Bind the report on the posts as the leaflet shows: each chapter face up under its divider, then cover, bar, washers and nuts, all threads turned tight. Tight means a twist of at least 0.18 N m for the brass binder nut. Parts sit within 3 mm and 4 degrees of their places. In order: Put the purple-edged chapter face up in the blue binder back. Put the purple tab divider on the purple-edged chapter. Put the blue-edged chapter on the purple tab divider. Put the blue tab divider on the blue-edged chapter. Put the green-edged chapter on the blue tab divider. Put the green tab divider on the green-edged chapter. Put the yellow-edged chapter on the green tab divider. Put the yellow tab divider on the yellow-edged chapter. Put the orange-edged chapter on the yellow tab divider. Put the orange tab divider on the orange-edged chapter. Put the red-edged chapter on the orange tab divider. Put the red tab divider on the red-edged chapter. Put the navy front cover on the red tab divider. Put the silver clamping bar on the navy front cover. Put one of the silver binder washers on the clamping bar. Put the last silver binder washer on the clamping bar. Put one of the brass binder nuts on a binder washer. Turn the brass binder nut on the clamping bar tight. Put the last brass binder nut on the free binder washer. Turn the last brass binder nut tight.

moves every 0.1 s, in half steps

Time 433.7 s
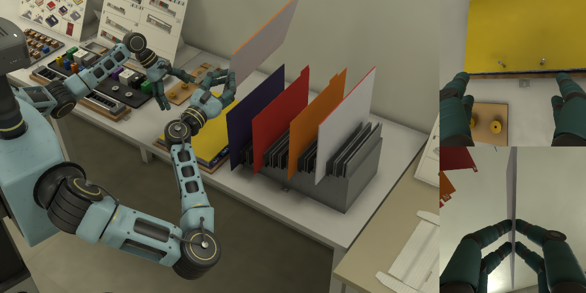C541 R489709558558481579421464550000t518494630i519507630m481507631r481493630e468743442 L446774633553584485440524424111t519566631i519434631m481434631r481566631e358746595

R386550576538486530500t500523486r500535472
R390552573538484532500
R400560565538484532500m500462470e416576569
R410570556538484532500e416566553
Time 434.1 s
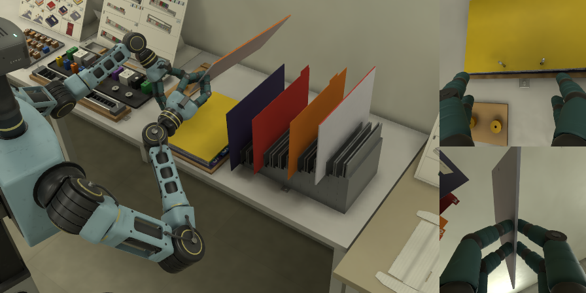C541 R471718570556475579426441534000t518495629i519508631m481507631r481494630e456757456 L445774633553584485440524424111t519566631i519434631m481434631r481566631e358746595

R424582545538484530500
R436592535538486530500
R449602526536484531500t500521488i500463471m500461468r500533474
R459610520536484533500e448528508
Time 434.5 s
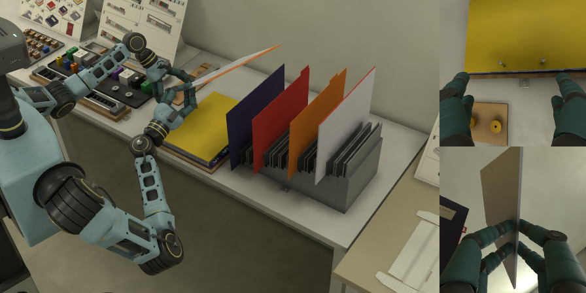C541 R460732577555468577437424514000t518496629i519509631m481508632r481495629e443766461 L445774633553584485440524424111t519566631i519434631m481434631r481566631e358746595

R464616515536484533500e463516509
R468618512538484532500t500520489i500462470r500532476e471510517
R469618509538484532500e475504526
R471616509536484531500t500518490i500461468r500529479
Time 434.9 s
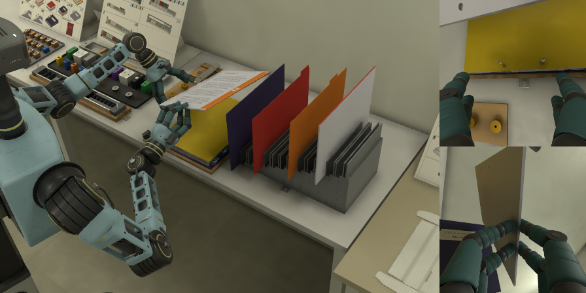C541 R455751580555463575452412492000t519497628i519510632m481509632r481497627e437768463 L445774633553584485440524424111t519566631i519434631m481434631r481566631e358746595

R475608508534486529500
R481598507531486528500
R486586503526488525500
R492572500523490519500
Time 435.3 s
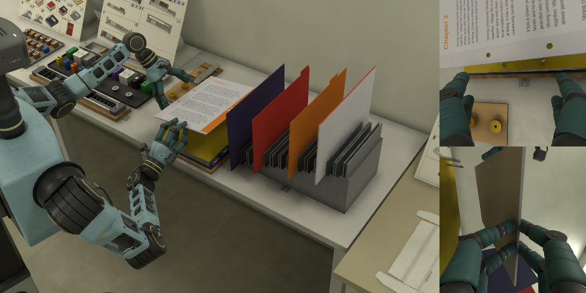C541 R452769582556459572468409473000t519497628i519510632m481509632r481497627e433768470 L445774633553584485440524424111t519566631i519434631m481434631r481566631e358746595

R498548499515494513500m500459466r500528480
hold
hold
Rt500518491i500460467r500528481
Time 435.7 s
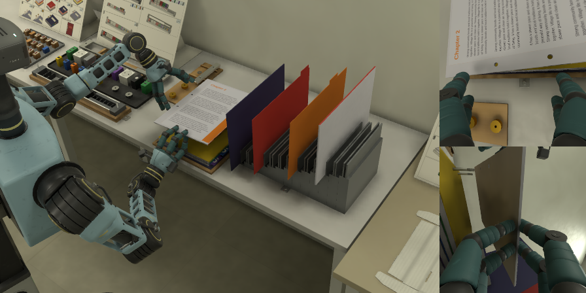C541 R451775582557458571474409467000t519497628i519510632m481509632r481497627e430768473 L445774633553584485440524424111t519566631i519434631m481434631r481566631e358746595

hold
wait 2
Ri500460466m500459465r500527482
R501496494
hold
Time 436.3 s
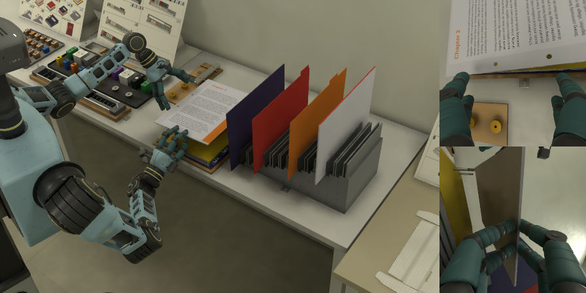C541 R451775582557458571474409467000t519496628i519510632m481509632r481497627e430768473 L445774633553584485440524424111t519566631i519434631m481434631r481566631e358746595

hold
hold
Rt500517491i500460465m500459464r500527483
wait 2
R498498499497506503500
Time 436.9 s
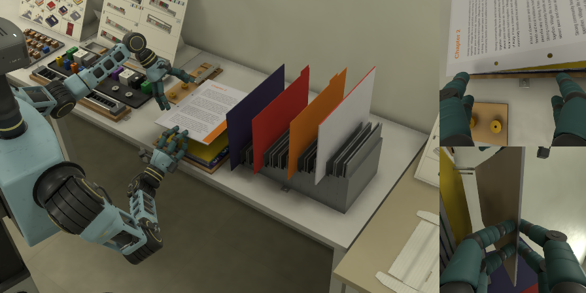C541 R452775581557458571474409467000t519496629i519509631m481509632r481496628e431768472 L445774633553584485440524424111t519566631i519434631m481434631r481566631e358746595

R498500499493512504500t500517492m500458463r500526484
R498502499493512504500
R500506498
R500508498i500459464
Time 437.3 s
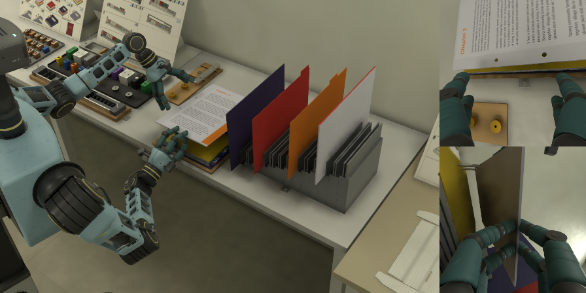C541 R451776582562463569475407473000t519496629i519509631m481509632r481496628e428768473 L445774633553584485440524424111t519566631i519434631m481434631r481566631e358746595

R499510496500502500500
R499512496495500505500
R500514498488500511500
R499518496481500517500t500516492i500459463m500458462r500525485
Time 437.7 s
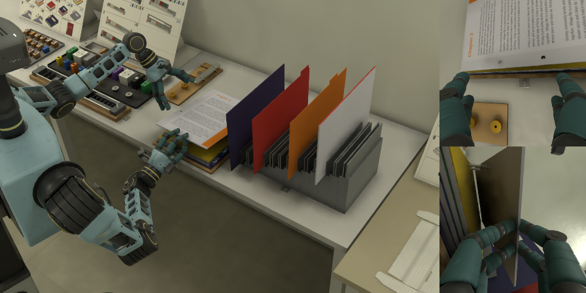C541 R451779582563468571478405477000t519496629i519509631m481509632r481496628e428769472 L445774633553584485440524424111t519566631i519434631m481434631r481566631e358746595

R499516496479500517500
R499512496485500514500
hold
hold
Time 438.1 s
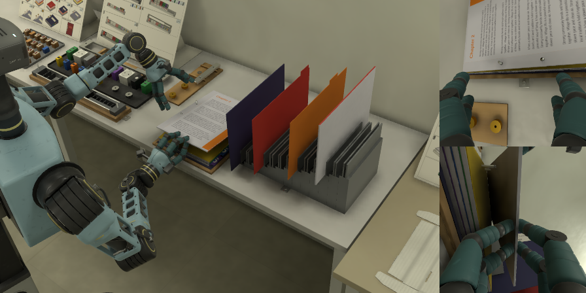C541 R451781582565479573486402485000t519496629i519509631m481508632r481496628e427770469 L445774633553584485440524424111t519566631i519434631m481434631r481566631e358745595

hold
R500498498500500500500
hold
Ri500459462m500458461r500526485
hold
R499498496493500506500t500509496i500475484m500475484r500514493
R499496496483500516500t500501500i500501500m500501500r500500499
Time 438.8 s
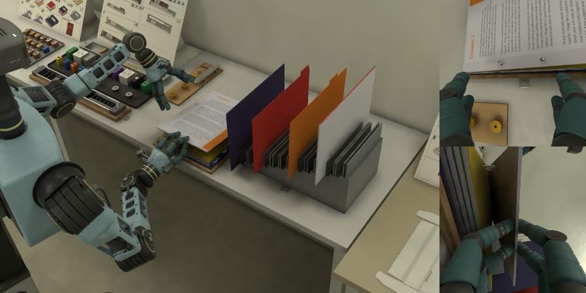C541 R451781582565481573486402486000t519495629i519509631m481508632r481495629e427771468 L445774633553584485440524424111t519566631i519434631m481434631r481566631e358745595

R499496496473502525500t500498500i500502500m500502500r500498500
R499494496468502530500t500496500i500504500m500504500r500496500
R500498498465500533500
R500500500465500533500
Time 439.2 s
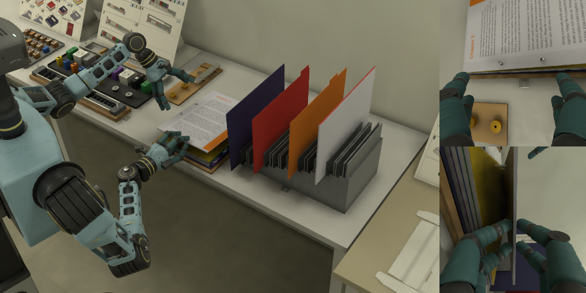C541 R451781581567503574502400503005t519491630i519513631m481512632r481491629e423772465 L445774633553584485440524424111t519566631i519434631m481434631r481566631e358745595

R500504500465500533500
R502506500464500531500
R491508490471498525500e496498509
R473508473481498517500i500499500e493504489
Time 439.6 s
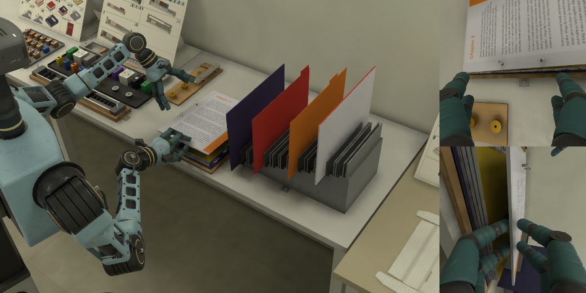C541 R451783581564529571519404522007t519490630i519514631m481513632r481490629e420773466 L445774633553584485440524424111t519566631i519434631m481434631r481566631e358745595

R478502452488498501500t500499501i500496499m500494498r500499501
R505488433486496483500t500502499i500491496m500489495r500504499
R545472422480492466500t500504499i500490496m500488495r500505499
R580460413473490453500t500498501i500501501m500503501r500498502
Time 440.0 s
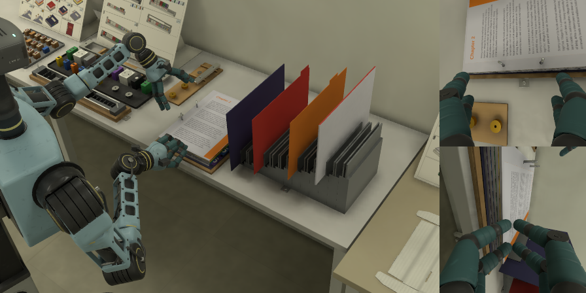C541 R451782572564533570514406531000t519492629i519507629m481506629r481492629e422774458 L445774633553584485440524424111t519566631i519434631m481434631r481566631e358746595

R606452407468488442500m500506502e593480414
R622446406465486436500e608464409
R629442404464486433500e612448402
R635438402463486431500e608432399
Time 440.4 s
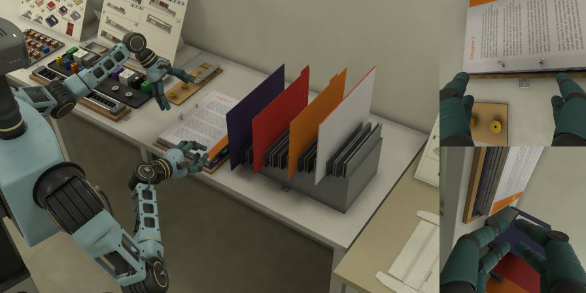C541 R469774558568524570481415548006t519488631i519511631m481511631r481489631e438769443 L445774633553584485440524424111t519566631i519434631m481434631r481566631e358746595

R637438402463486431500e598418395
R635440402461486431500e588406395
R635440402461486431500
R635440402461486431500
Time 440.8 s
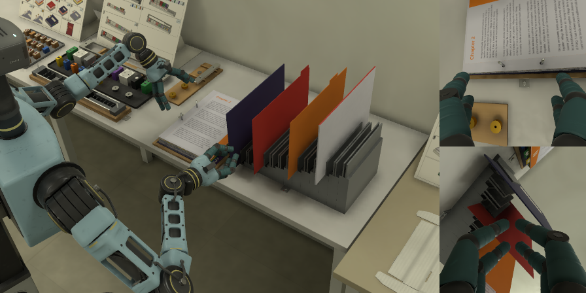C541 R491765542569513571448441561006t519488631i519511631m481511631r481489631e453755426 L445774633553584485440524424111t519566631i519434631m481434631r481566631e358745595

R635440402462484433500
R633440403462484433500
R624444409465486436500
R609450421468488444500
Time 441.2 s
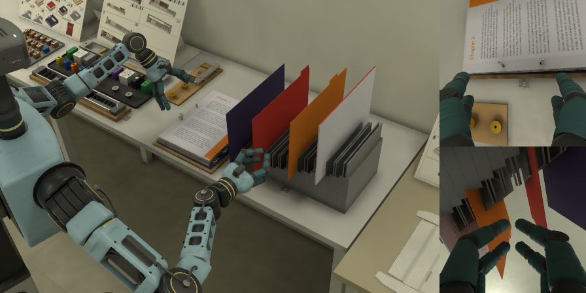C541 R513755527565503576426479564006t519488631i519511631m481511631r481488631e459738412 L446774633553584485440524424111t519566631i519434631m481434631r481566631e358746595

R578464440476492458500
R545480465
hold
hold
